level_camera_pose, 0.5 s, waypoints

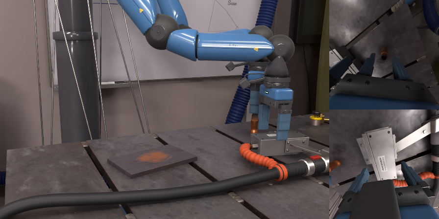R 301 269 912, -1 100 0, 19 0 -98, 94. L 296 244 1081, 0 100 0, 37 0 93, 50. Camera 333, 0 23 97, 100 -1 0
R575567478499600500519500402094 L574561520500600500537500593050

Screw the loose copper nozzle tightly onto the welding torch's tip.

R575580478500600500519500402094 L574576520500600500537500593050
